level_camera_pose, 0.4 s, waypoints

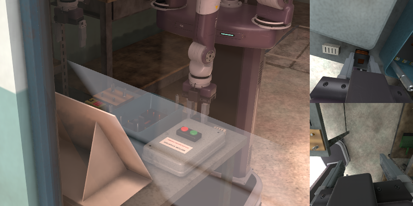R -291 672 1763, 0 100 0, -89 0 45, 94. L 153 797 1429, 0 100 0, -87 0 50, 37. Base. Camera 827, 1 46 89, 100 -2 0
R427668691500600500411500545094 L538699607500600500413500550037 B500500500

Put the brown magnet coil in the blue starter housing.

L538693607500600500413500549000
